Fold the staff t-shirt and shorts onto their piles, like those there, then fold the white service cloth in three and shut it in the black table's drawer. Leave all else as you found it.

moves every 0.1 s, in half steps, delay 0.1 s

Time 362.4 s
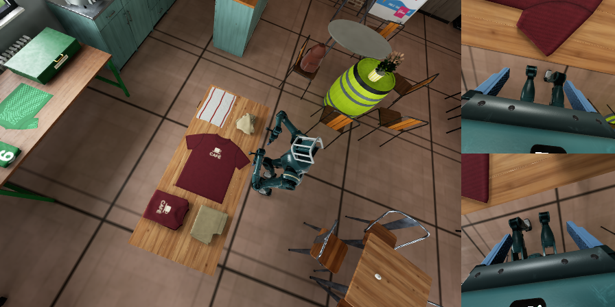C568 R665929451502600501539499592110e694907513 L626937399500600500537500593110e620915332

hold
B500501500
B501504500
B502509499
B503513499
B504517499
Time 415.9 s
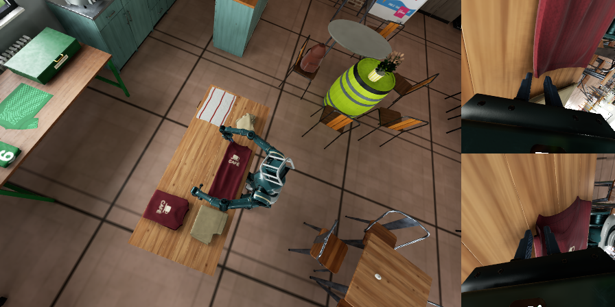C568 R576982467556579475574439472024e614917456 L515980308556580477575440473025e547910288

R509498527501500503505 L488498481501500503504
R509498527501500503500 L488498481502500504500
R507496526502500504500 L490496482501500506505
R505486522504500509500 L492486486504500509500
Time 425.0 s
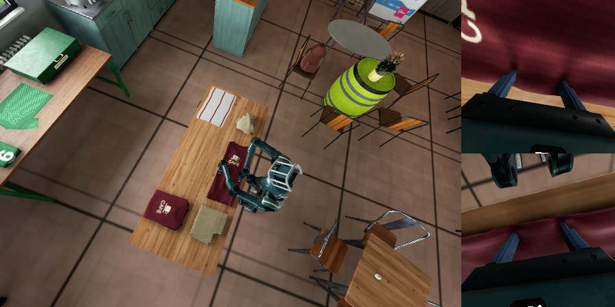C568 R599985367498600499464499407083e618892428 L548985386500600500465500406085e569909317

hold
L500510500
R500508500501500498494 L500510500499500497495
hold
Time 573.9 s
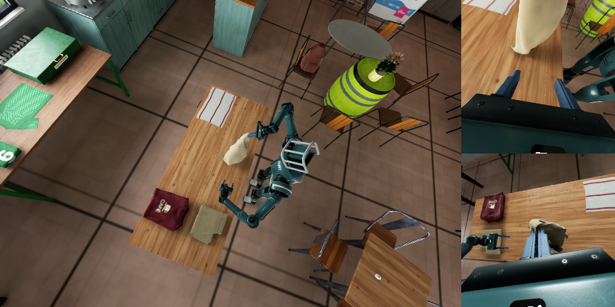C568 R587838415435576504519511598003e666817473 L560928341531558576593499463070e596866254

hold
hold
hold
hold
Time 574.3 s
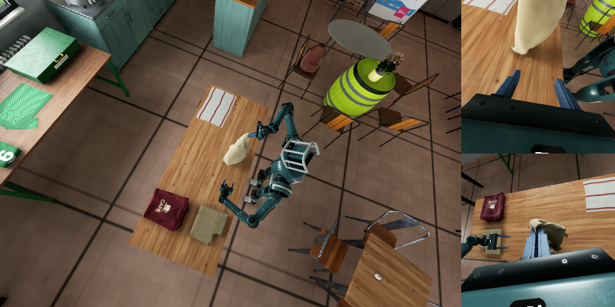C568 R587838415435576504519511598003e666817473 L560928341531558576593499463070e596866254

hold
hold
hold
hold
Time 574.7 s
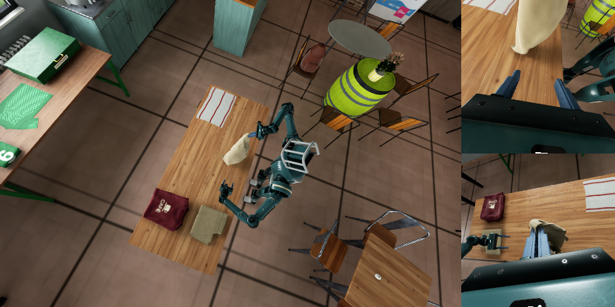C568 R587838415435576504519511598003e666817473 L560928341531558576593499463070e596866254

hold
hold
hold
hold
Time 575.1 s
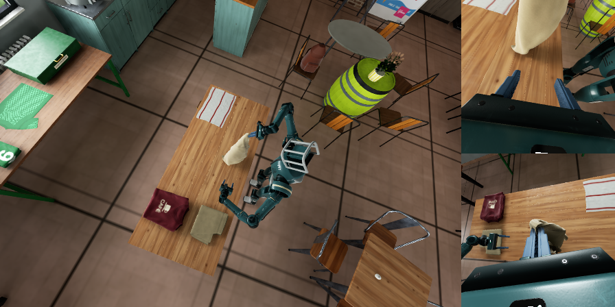C568 R587838415435576504519511598003e666817473 L560928341531558576593499463070e596866254

hold
hold
hold
hold
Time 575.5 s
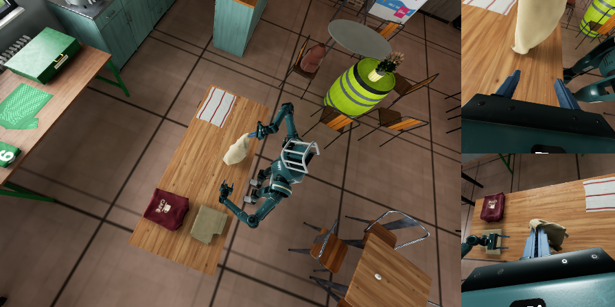C568 R587838415435576504519511598003e666817473 L560928341531558576593499463070e596866254

hold
hold
hold
hold
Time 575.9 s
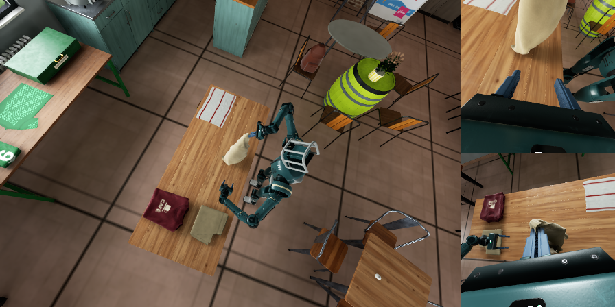C568 R587838415435576504519511598003e666817473 L560928341531558576593499463070e596866254

hold
hold
hold
hold
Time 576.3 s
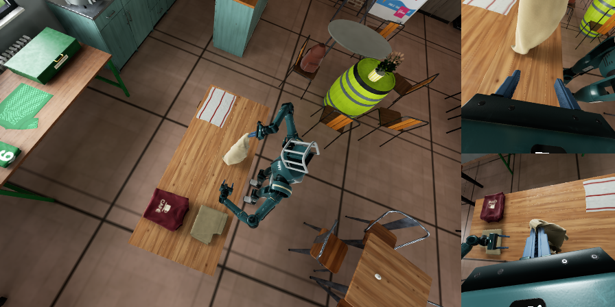C568 R587838415435576504519511598003e666817473 L560928341531558576593499463070e596866254

hold
hold
hold
hold
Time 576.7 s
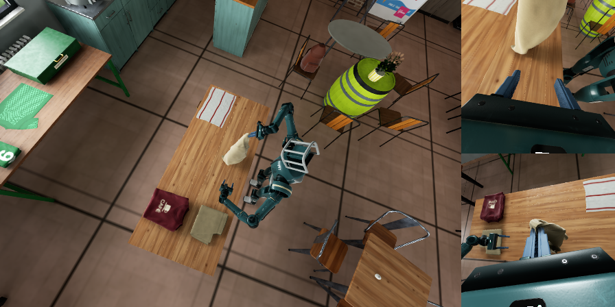C568 R587838415435576504519511598003e666817473 L560928341531558576593499463070e596866254

hold
hold
hold
hold
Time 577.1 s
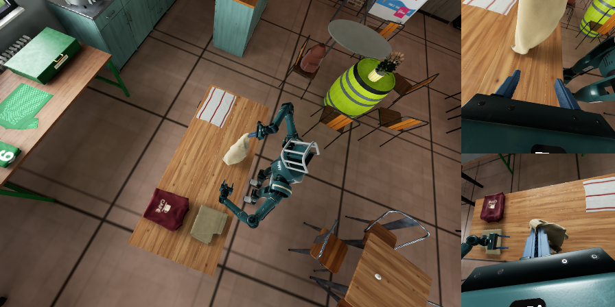C568 R587838415435576504519511598003e666817473 L560928341531558576593499463070e596866254

hold
hold
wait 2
R500498500497502501500
R500498500494506501500
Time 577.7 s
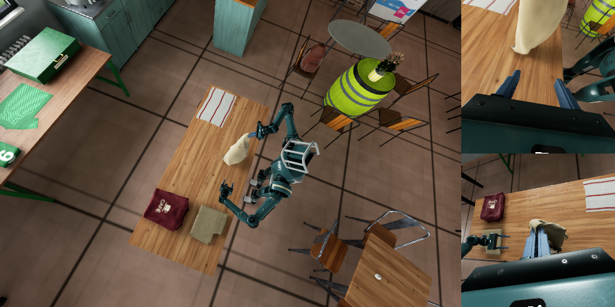C568 R587838415435576504519511598003e666817473 L560928341531558576593499463070e596866254

R502496501492510502500
R502496501490514501500
R500496500486516500500
R501496498483518501500
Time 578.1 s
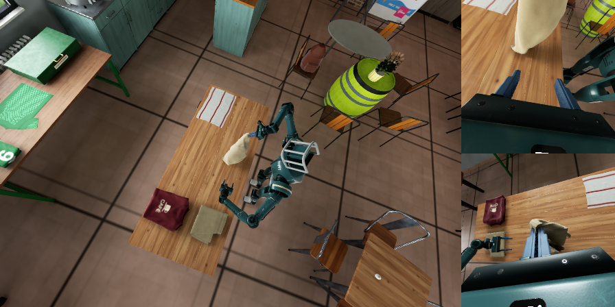C568 R587838415435576504525517595003e666817473 L560928341531558576593499463070e596866254

R500494500483520501500
R500494500483520501500
R501496498483520501500
R501496498483520501500
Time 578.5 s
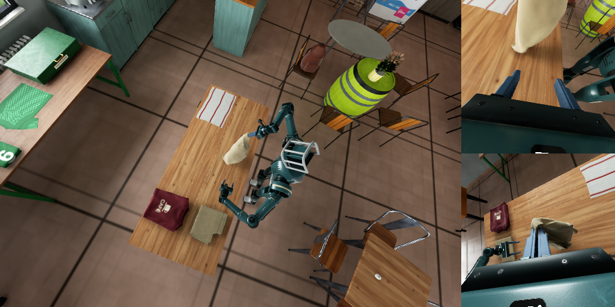C568 R587837415435576504538528588003e666816473 L560928341531558576593499463070e596866254

R500494500483520501500
R500494500483522501500
R500496500484522499500
R500496500486520500500
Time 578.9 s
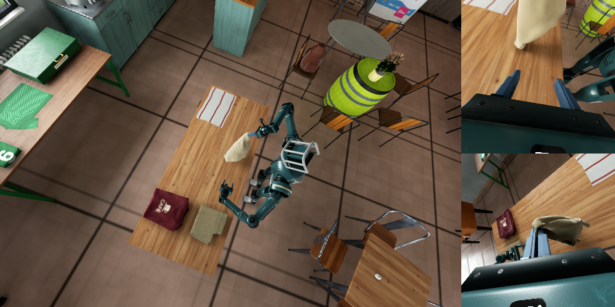C568 R587836415436576504551539576003e666816472 L560928341531558576593499463070e596866254

R500496500485520502500e507492497
R503496499483520501500
R503494499483520501500
R500494500483520501500
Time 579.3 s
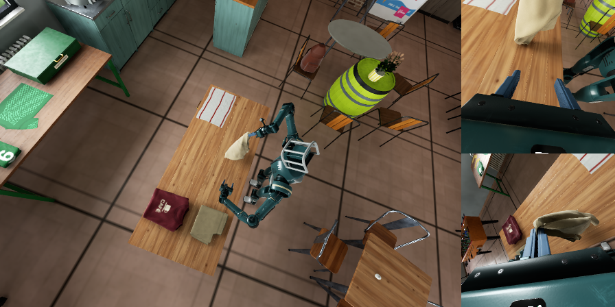C568 R587836415436577504562548562003e667814471 L560928341531558576593499463070e596866254

R500496500483520501500
R500496500484520499500
R500496500484520499500
R501496498483520501500
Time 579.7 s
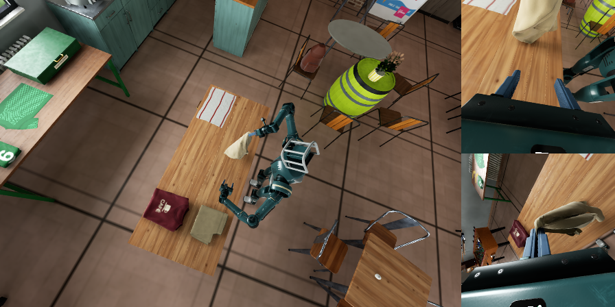C568 R587835415437577504569554547003e666814471 L560928341531558576593499463070e596866254

R503496499483520501500
R502494501483520501500
R502494501483520501500
R500496500484520499500
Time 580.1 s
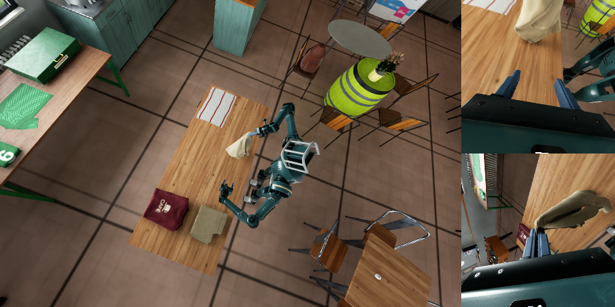C568 R587834415437578503576560526003e667813471 L560928341531558576593499463070e596866254

R501496498484520499500
R501494498485520502500
R503494499485520502500e508492495
R502496501484520499500
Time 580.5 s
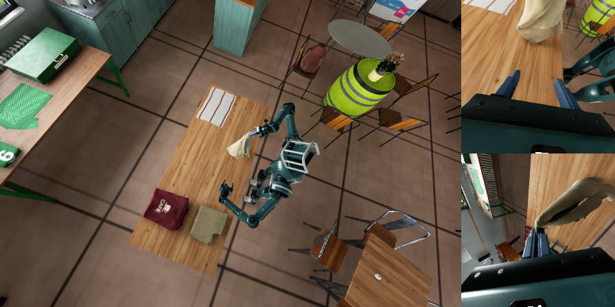C568 R587833415438578503578562507003e667813470 L560928341531558576593499463070e596866254

R500496500483520501500
R500496500483522501500
R500494500483522501500
R501494498484520499500
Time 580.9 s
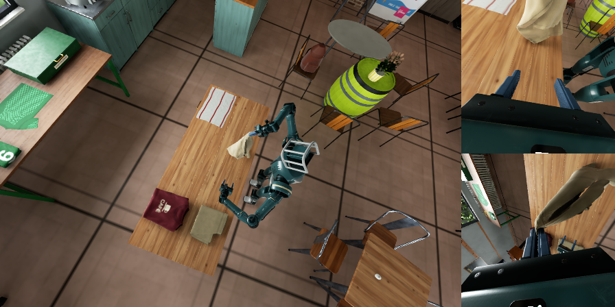C568 R587833416438578502577562486003e668812470 L560928341531558576593499463070e596866254

R501496498484520499500
R500496500483520501500
R500496500483520501500
R503494499483520501500
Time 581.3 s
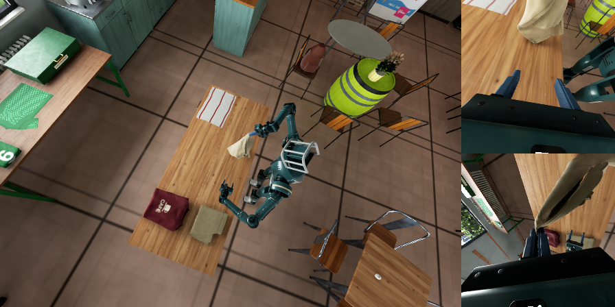C568 R587832416438579502574559467003e668811469 L560928341531558576593499463070e596866254

R501494498484520499500
R500496500484520499500
R500498500486518500500
R500496500487514501500
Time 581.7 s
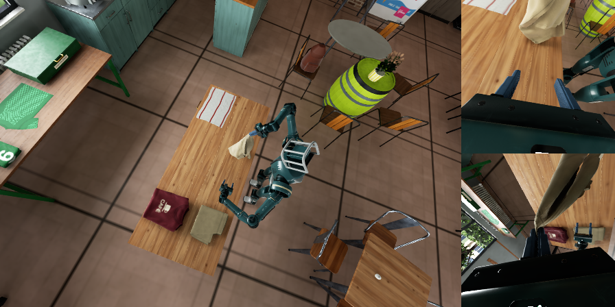C568 R587831416439579501568553449003e668811469 L560928341531558576593499463070e596866254

R501496498492510502500
R501496498494508501500
hold
hold
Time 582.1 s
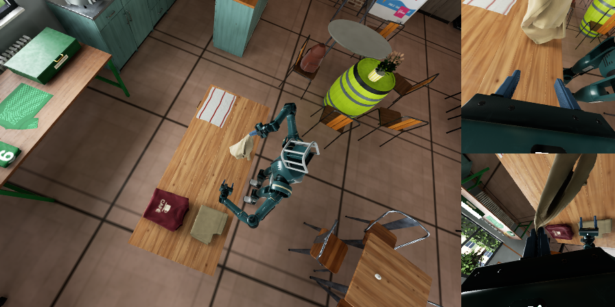C568 R587831416438579501562550440003e668811469 L560928341531558576593499463070e596866254

hold
hold
hold
hold
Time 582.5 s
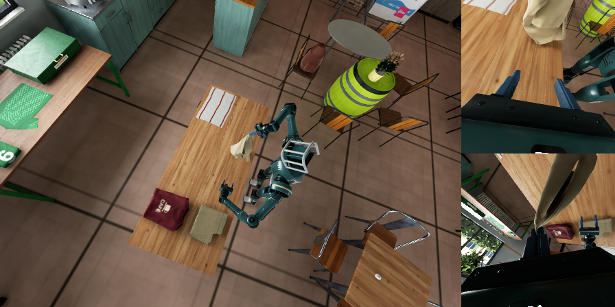C568 R587831416438579501562550439003e668810469 L560928341531558576593499463070e596866254

hold
hold
hold
hold
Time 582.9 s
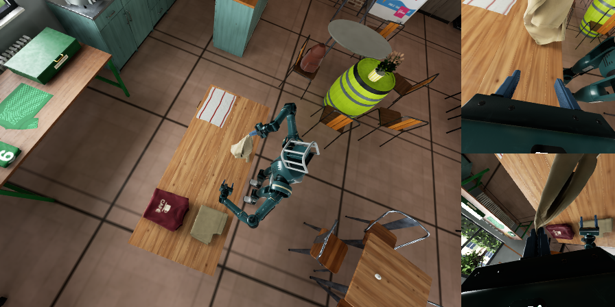C568 R587831416438579501562550439003e668810469 L560928341531558576593499463070e596866254

hold
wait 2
L507498504503496499500
L515496510504490500497
L525494516507482500507
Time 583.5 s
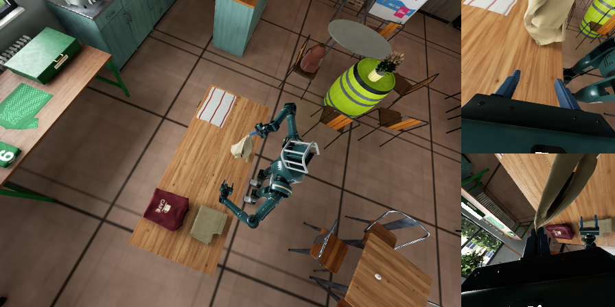C568 R587831416438579501562550439003e668810469 L560928341530557576593499464070e596866254

L531494522510478499505
L533492526510476499500
L531492527510476499508
L531492527512476500500
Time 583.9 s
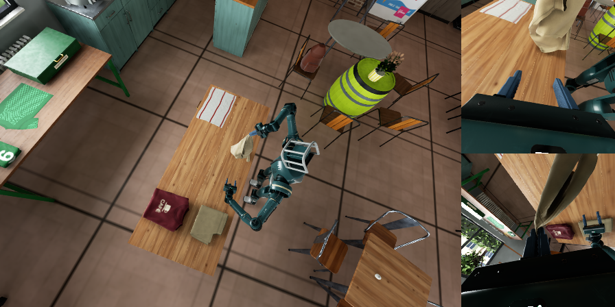C568 R587831416438579501562550439003e668810469 L565927345520553583597501476065e602866249

L531490529512476500500
L530490531512476500500
L528490530512476500496
L527490532510478499500
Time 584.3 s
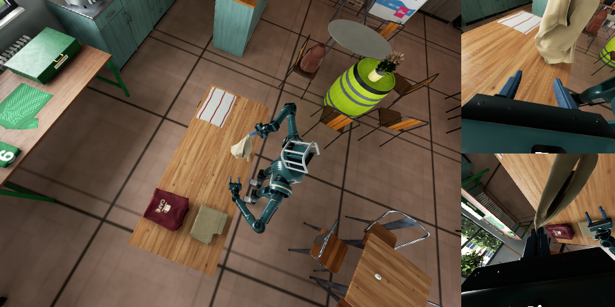C568 R587831416438579501562550439003e668810469 L573925352502545589600502497063e607867245

L526490533510478499500
L521490530510480499500
L518492528507482500500
L516492527507482500496
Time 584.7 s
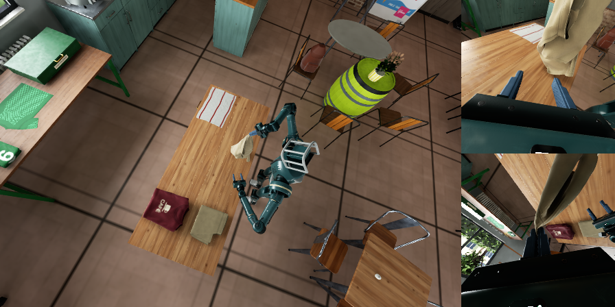C568 R587831416438579501562550439003e668810469 L578923359487538592599501514059e609870244

L516490534509480501500
L517490537511476502500
L516488541511476502500e493556522
Re506496499 L515486543511476505497e483554530
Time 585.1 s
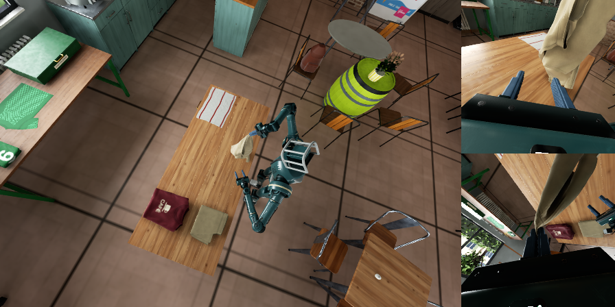C568 R587831416438579501562550439003e668810469 L581921365475533591596501526055e610880246

L514486545510476506500
L517488544510476506500
L517488544510476506500
L517486544510476504500
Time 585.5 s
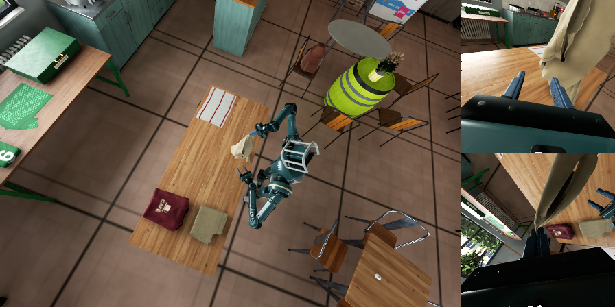C568 R587831416438579501562550439003e669810468 L585918375455524586589501546052e607894254

L518484547508476505500
L518484550510476506496
R502500501 L518484550510476506500
L518484547508478505500
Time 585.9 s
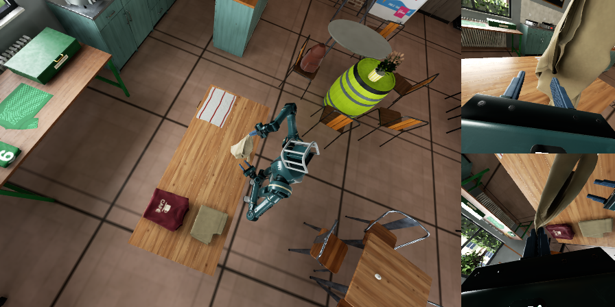C568 R587831416438579501562550439003e669810468 L589915385440515578579501561050e608912269

L514488537507484504500
L510492525505488503500
L505496510
hold
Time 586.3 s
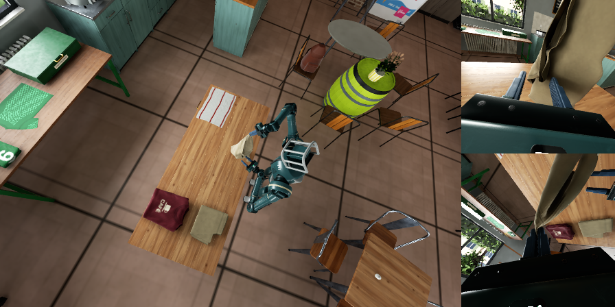C568 R587831416438579501562550439003e669810469 L592912393430510571571500570048e612924284

L500500500
R500498500
hold
hold
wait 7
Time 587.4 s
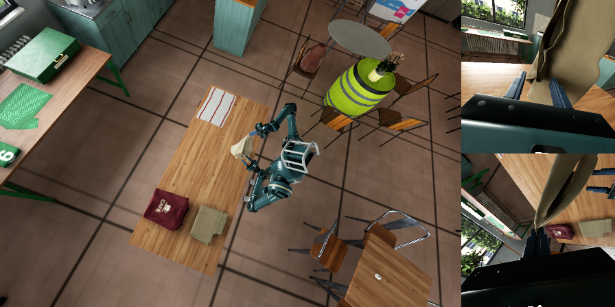C568 R587831416438579501562550439003e669810469 L592912394429509570570500571048e612924285

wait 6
L497500505
L492500509500500500503
L484502514
L480502516500500500495
L479502518
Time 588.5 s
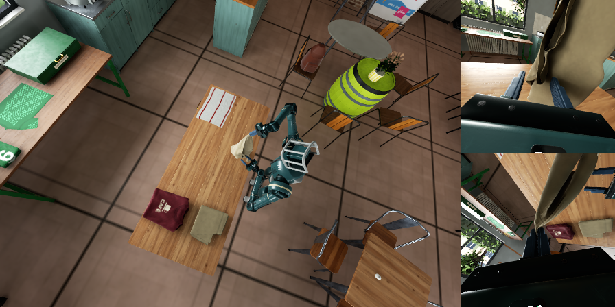C568 R587831416438579501562550439003e669810469 L590912396429509570570500571051e611924287

L481502519501500498495
L481502519
L481502519
L484502514
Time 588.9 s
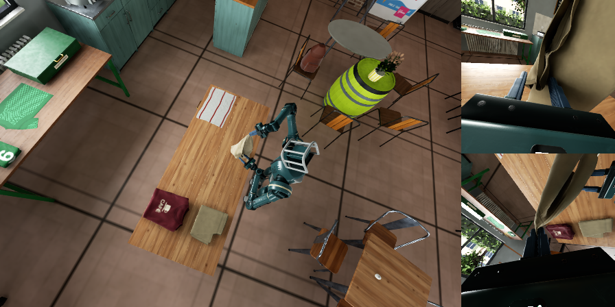C568 R587831416438579501562550439003e669810469 L586913400429509570570499571044e609924290

L489500510
hold
hold
hold
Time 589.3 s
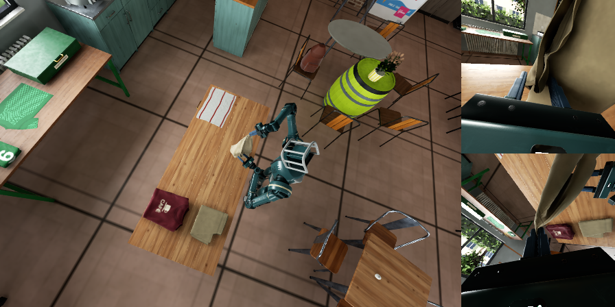C568 R587831416438579501562550439003e669810469 L583913402429509570570499572044e608924292

hold
hold
hold
hold
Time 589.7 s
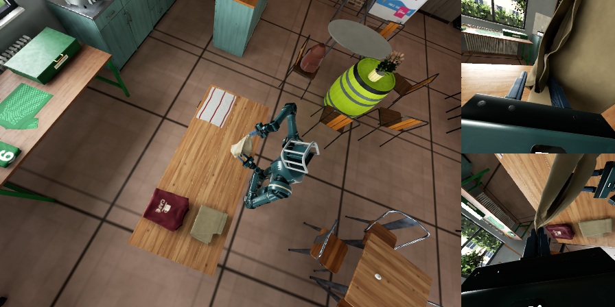C568 R587831416438579501562550439003e669810469 L583913402429509570570499571044e608924292

hold
hold
hold
hold
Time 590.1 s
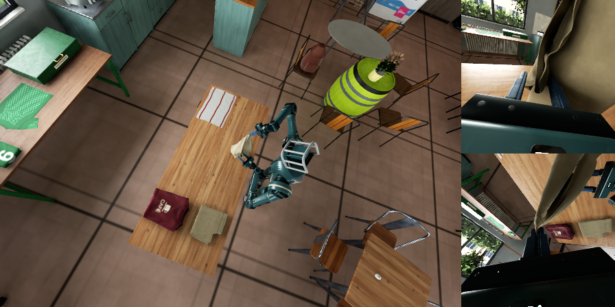C568 R587831416438579501562550439003e669810469 L583913402429509570570499571044e608924292

hold
hold
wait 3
L499500502500500500497
L496504502499500502507
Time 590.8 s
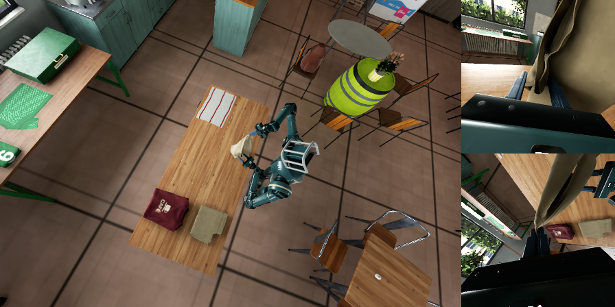C568 R587831416438579501562550439003e669810469 L583913402429509570570499571044e608924292

L493506503499500502504
L492506505
L492504505
L495504504
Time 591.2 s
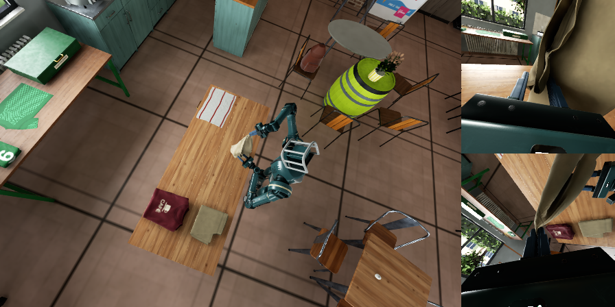C568 R587831416438579501562550439003e669810469 L582914403429509570570500571038e608924292

hold
hold
L500498500500500500492
hold
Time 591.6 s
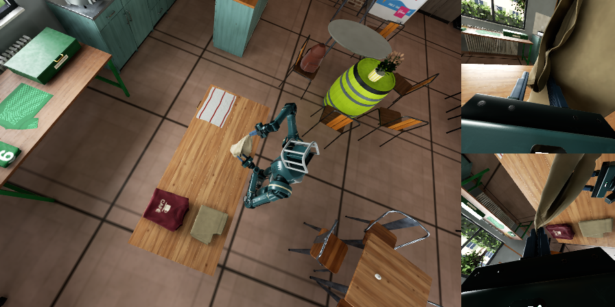C568 R587831416438579501562550439003e669810469 L582914403429509570570500571038e608924293

hold
L501500498500500500493
hold
hold
